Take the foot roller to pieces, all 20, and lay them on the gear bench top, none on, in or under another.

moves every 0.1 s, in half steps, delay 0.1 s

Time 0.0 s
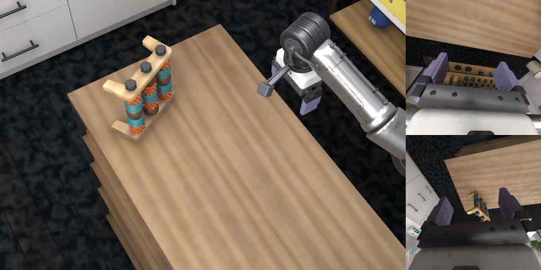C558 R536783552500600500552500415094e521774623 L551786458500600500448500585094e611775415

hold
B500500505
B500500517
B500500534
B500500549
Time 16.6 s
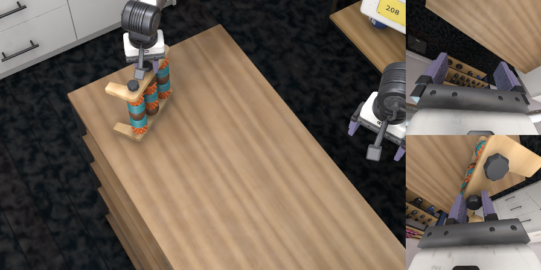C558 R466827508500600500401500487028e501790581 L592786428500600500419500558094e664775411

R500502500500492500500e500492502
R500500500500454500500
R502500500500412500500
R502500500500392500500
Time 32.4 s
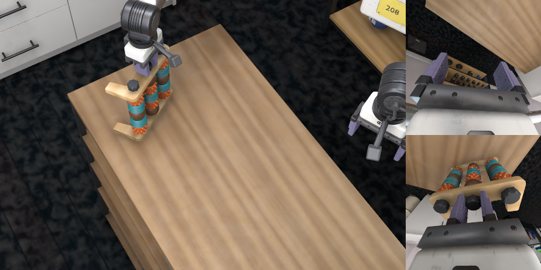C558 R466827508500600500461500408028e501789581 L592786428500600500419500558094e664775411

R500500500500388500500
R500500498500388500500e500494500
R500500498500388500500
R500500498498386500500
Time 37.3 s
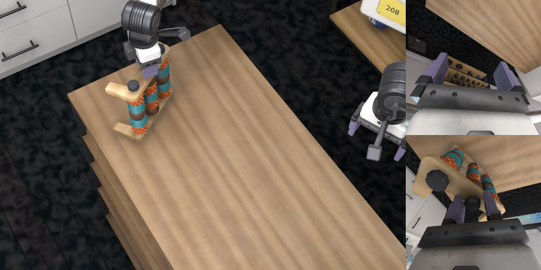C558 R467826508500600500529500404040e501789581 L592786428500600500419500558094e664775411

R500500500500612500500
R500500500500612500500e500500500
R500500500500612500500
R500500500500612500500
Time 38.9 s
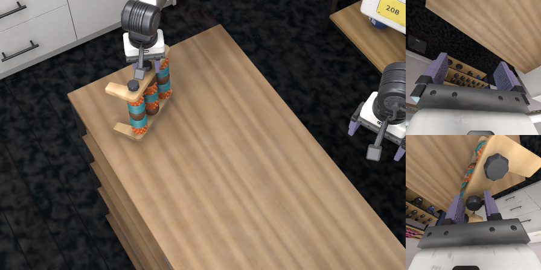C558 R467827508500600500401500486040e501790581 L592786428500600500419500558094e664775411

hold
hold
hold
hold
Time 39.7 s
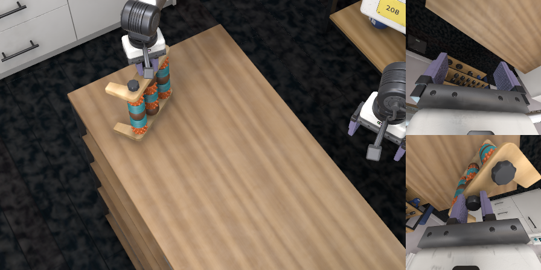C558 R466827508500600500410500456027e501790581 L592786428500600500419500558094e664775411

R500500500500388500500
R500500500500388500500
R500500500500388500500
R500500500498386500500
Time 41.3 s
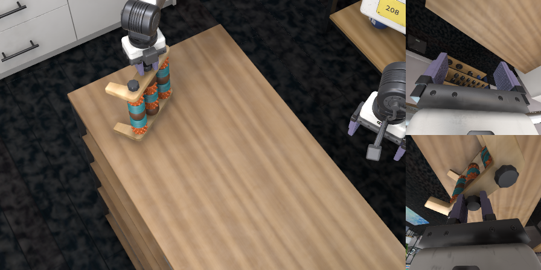C558 R466826508500600500584500554027e501787581 L592786428500600500419500558094e664775411

R502500498500386498500
R500500500500386498500
R500500500500388498500e500494500
R500500500500388500500
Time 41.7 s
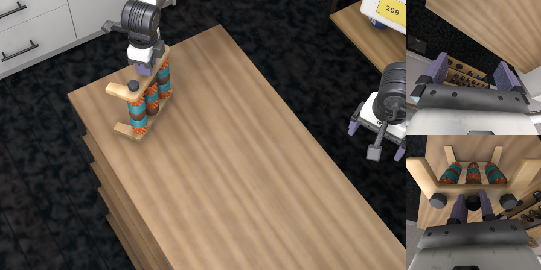C558 R466826508500600500518500598027e501788581 L592786428500600500419500558094e664775411

R500500500498388500500
R502500500498388500500
R502498500500412500500
R500494500500454500500
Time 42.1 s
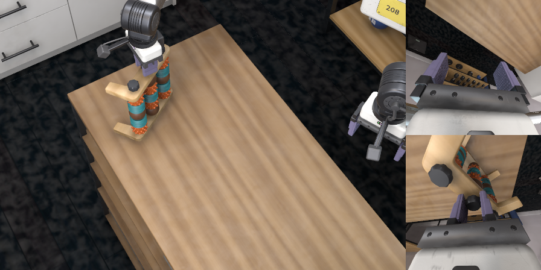C558 R466826508500600500442500581027e501787581 L592786428500600500419500558094e664775411

R500492500
hold
hold
hold
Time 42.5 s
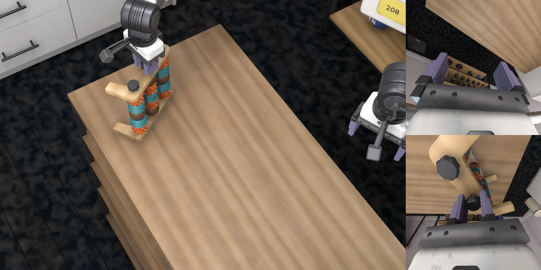C558 R467825508500600500433501574027e501787581 L592786428500600500419500558094e664775411

R500476500500510500500
R504452500500522500500e498480498
R520452502500530500500e499480506
R542470506502536500500e502486520
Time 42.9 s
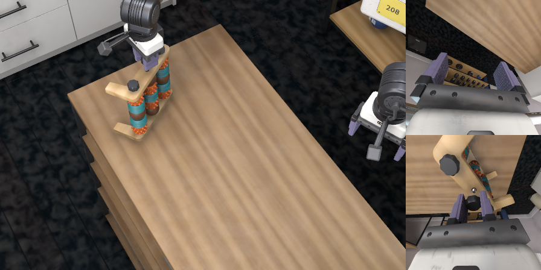C558 R467819508500600499441501581027e501785581 L592786428500600500419500558094e664774411

R570502508502540500500
R588526508500540500500
R596540508500540498500
R597544511500538498500
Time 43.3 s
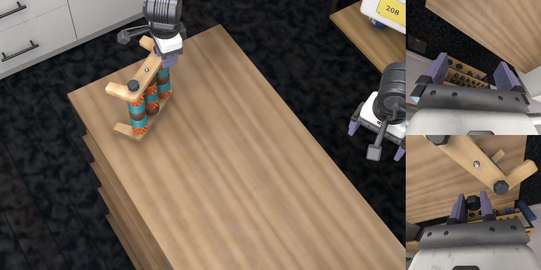C558 R482820509499600500466500594027e502784587 L592786428500600500419500558094e664775411

R595550516500538498500
R588556522500540498500
R580564529500540498500
R569572536500540500500
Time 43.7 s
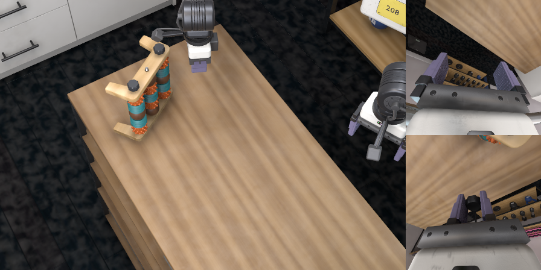C558 R501831513500600500494500600027e504787594 L592786428500600500419500558094e664775411

R558578543500540500500
R548582548500540500500
R533584553500538498500
R525586552500538498500
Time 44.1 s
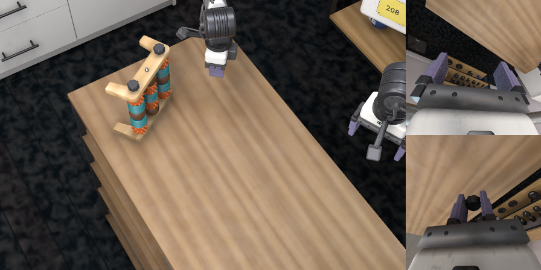C558 R513848522500600500523500597027e506789602 L592786428500600500419500558094e664775411

R520590548500534500500
R517594540500526500500
R512592525500514500500
R507584513
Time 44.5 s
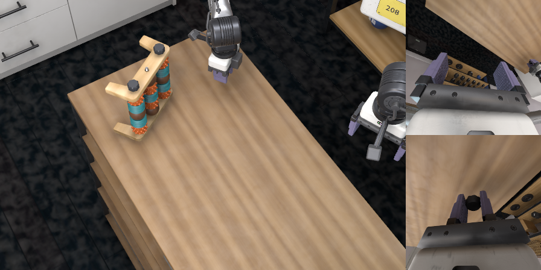C558 R517867532500600500544499590027e509792607 L592786428500600500419500558094e664775411

R502562504
R500538502
R500516500
hold
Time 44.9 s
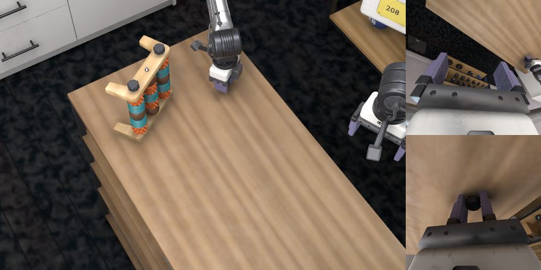C558 R517878533500600500544500590027e509796605 L592786428500600500419500558094e664775411

hold
R500502500500500500514
R500502500500500500513
hold
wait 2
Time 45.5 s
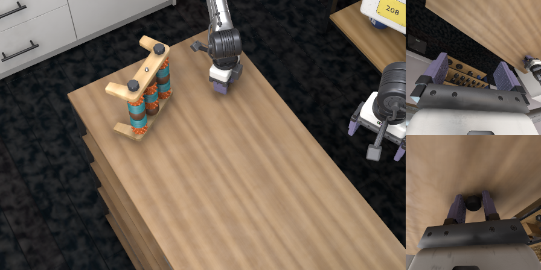C558 R517879533500600500544500590040e509796605 L592786428500600500419500558094e664775411

hold
hold
R500498500
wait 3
R500474500500510500500
R498446498500520500500
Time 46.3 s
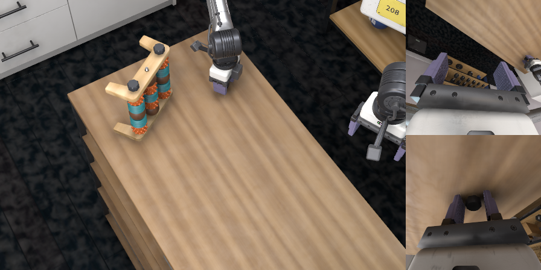C558 R517879533500600500544500590040e509796605 L592786428500600500419500558094e664775411

R487422491500530500500
R476410482500536500500
R463412467500540500500e493476491
R450420453500540500500
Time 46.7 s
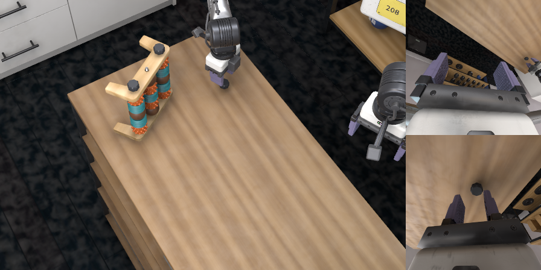C558 R515864531500600500561500579040e509792608 L592786428500600500419500558094e664775411

R442424447500538500500
R442426447500538500500
R442426447500540500500
R442426449500540500500
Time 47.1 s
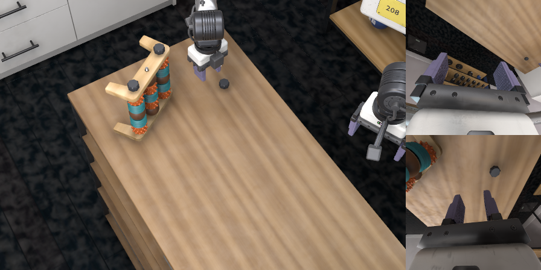C558 R504847521500600500581500559040e506790602 L592786428500600500419500558094e664775411

R440426449500540500500
R440428449500540500500
R436432448500538500500
R430436450500538500500
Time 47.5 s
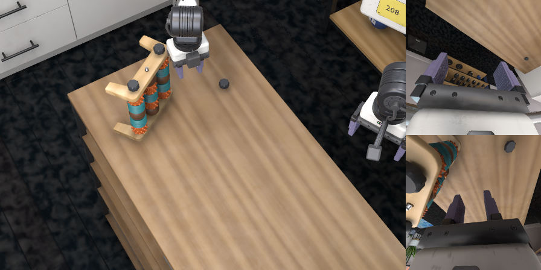C558 R491832510500600500595500532040e503789591 L592786428500600500419500558094e664775411

R422444453500540500500
R415454456500540502500e492484431
R409468460500540502500e494484427
R407478466500538502500e497484425
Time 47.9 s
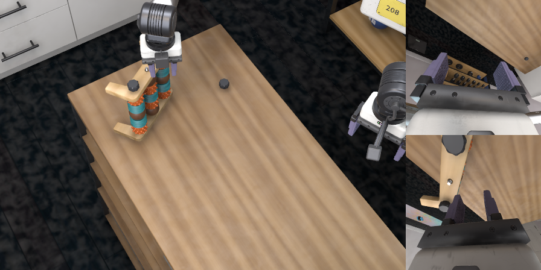C558 R475820500501600500600499504040e501786576 L592786428500600500419500558094e664775411

R424490475502532502500e500490436
R445496485502524502500e502494454
R470502493500514502500e500494476
R486502497
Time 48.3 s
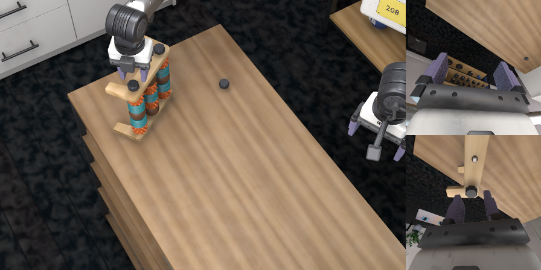C558 R460816494501600500598499481040e501784563 L592786428500600500419500558094e664775411

hold
hold
hold
hold
hold
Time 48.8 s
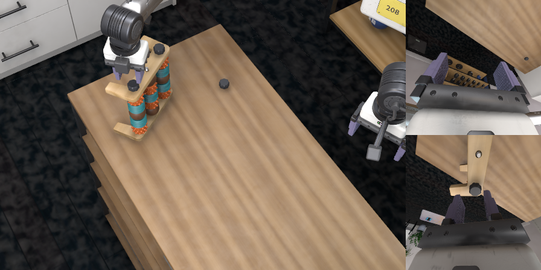C558 R458816494500600500598500478040e501783562 L592786428500600500419500558094e664775411

R504514500500510500500
R508528499500520500500
R508538499500530500500
R504540498500536500500
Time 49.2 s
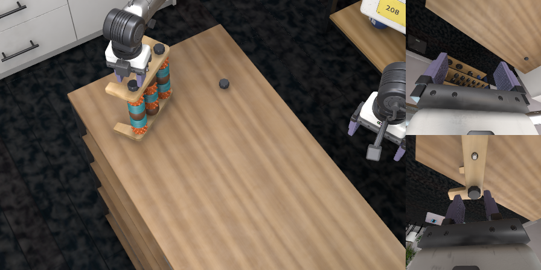C558 R459820494500600500595500469040e501785563 L592786428500600500419500558094e664775411

R500536500500534500500
R500528500500532500500
R500518502500554500500
R500508502500582500500
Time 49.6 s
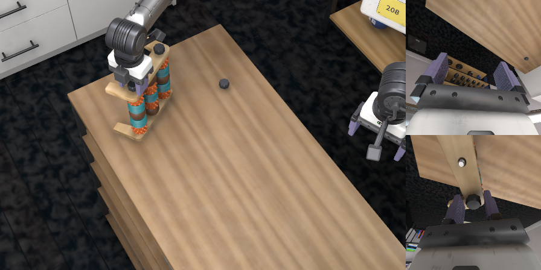C558 R459827494500600500584500445040e501788563 L592786428500600500419500558094e664775411

R500500500500598500500
R500498500500600500500e500496502
R500500500500600500500
R498500500500602500500
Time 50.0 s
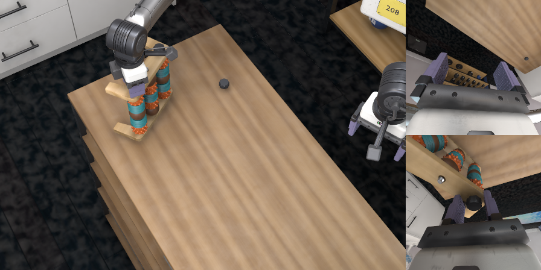C558 R459827494500600500530500404040e501789563 L592786428500600500419500558094e664775411

R500500500500602500500
R500500500500600500500
R500500500500600500500
R500500500500600500500
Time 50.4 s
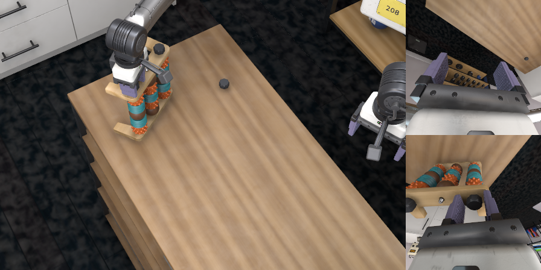C558 R459828494500600500458500409040e501790563 L592786428500600500419500558094e664775411

R500500500500600500500e500498500
R500500500500600500500
R500500500500600500500
R500502500500594500500
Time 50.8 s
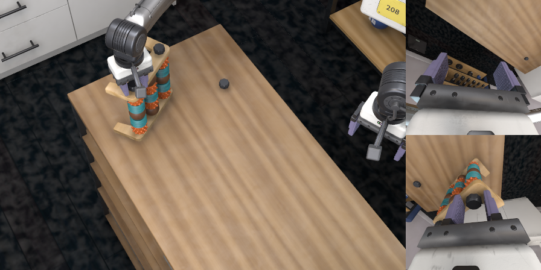C558 R459827494500600500408500461040e501790563 L592786428500600500419500558094e664774411

R500500500500560500500
hold
hold
R500500498500500500476
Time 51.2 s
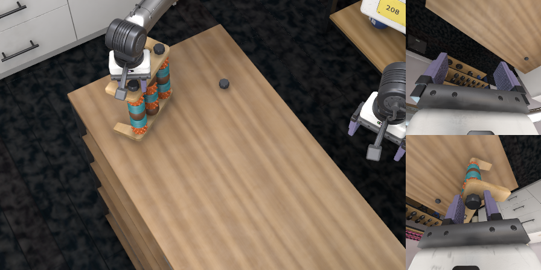C558 R459827494500600500400500496040e501792563 L592786428500600500419500558094e664775411

hold
hold
hold
hold
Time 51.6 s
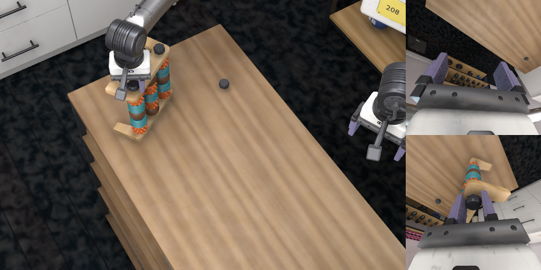C558 R459828494500600500400500496029e501792563 L592786428500600500419500558094e664774411

hold
hold
hold
R502500502500454500500
R502500502500408500500e498490504
